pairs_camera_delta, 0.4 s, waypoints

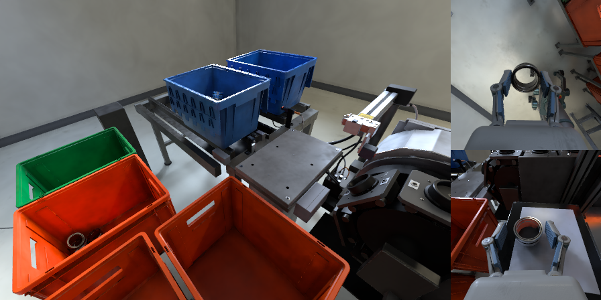R 259 372 127, 63 -19 76, 76 38 -53, 73. L -884 255 285, 6 62 78, 100 -5 -3, 53. Base. Camera 1212, -6 -77 -63

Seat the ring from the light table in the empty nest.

R: position x=+0 y=+0 z=+0 rotation rx=-0.1 ry=+0.0 rz=+0.1 grip=-40 | L: position x=+0 y=+0 z=+0 grip=-10 | base forward=+0 left=+0 turn_left=+0.0
